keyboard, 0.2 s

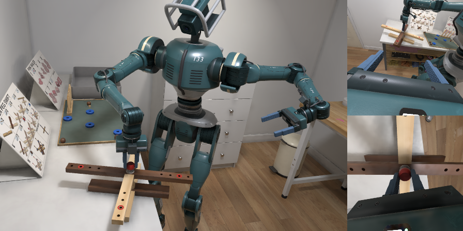R -102 660 883, 0 100 0, 98 0 21, 31. L 435 494 983, -92 37 -12, -12 0 99, 110. Base. Camera 796, 4 44 90, 100 -10 0

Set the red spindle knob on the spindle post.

R> f4 x30
